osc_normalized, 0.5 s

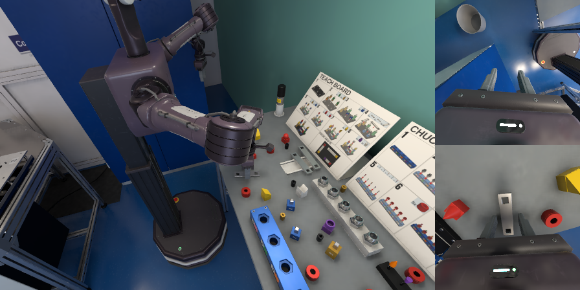R 362 -237 25, -1 0 -100, -28 -96 0, 46. L 322 533 143, -1 0 -100, -43 -90 0, 46. Base. Camera 180 -795 707, 10 74 -66, 97 -22 -11

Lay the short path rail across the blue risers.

[-0.015, 0.015, -0.073, 0.000, 0.000, 0.000, 0.16, 0.000, 0.000, 0.000, 0.000, 0.000, 0.000, 0.17, 0.000, 0.000, 0.000]
